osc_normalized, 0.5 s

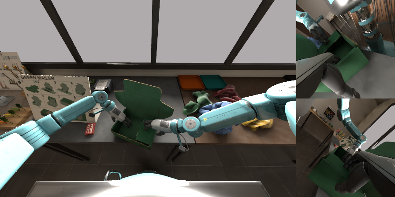R 340 -22 929, 12 32 -94, 34 88 34, 55, tips 15 13 125, 21 81 126, 4 83 125. L 418 174 871, 4 7 -100, 34 94 8, 89, tips 15 5 124, 21 -99 125, 4 -99 125. Base. Head 0 49. Camera 117 0 1453, 66 0 -75, 0 -100 0

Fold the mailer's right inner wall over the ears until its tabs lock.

[0.003, -0.009, -0.062, -0.172, 0.059, 0.000, -0.11, 0.000, 0.000, 0.000, 0.000, 0.000, 0.000, 0.003, -0.006, 0.000, 0.000, 0.000, 0.000, 0.000, 0.000, 0.000, -0.92, 0.000, 0.000, 0.000, 0.000, 0.000, 0.000, 0.000, 0.000, 0.000, 0.000, 0.000, 0.000, 0.000, 0.000]
